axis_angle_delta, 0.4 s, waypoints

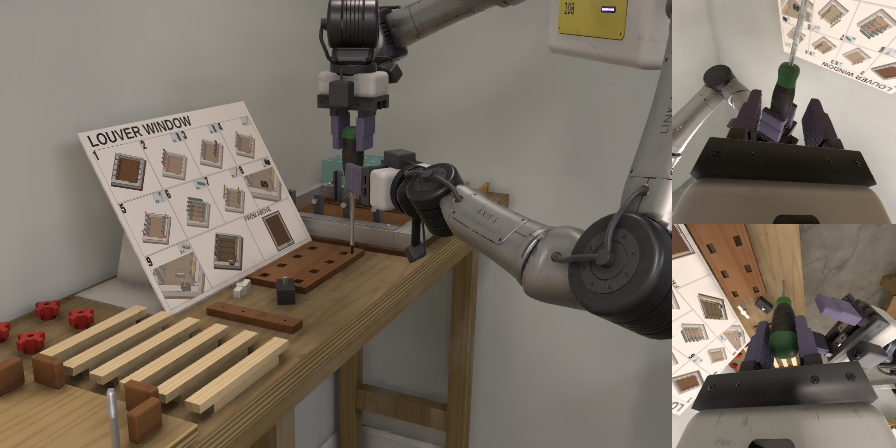R 383 -143 246, 0 0 -100, -82 57 0, 29. L 363 -101 202, 41 -91 0, 91 41 0, 52. Base. Camera 527 1003 453, -10 -95 -28, -99 10 0

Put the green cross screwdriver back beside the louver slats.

right position: 0.0 0.0 0.0; gripper: 1.9
left position: 1.9 -4.4 0.0
base: 0.0 0.0 0.0
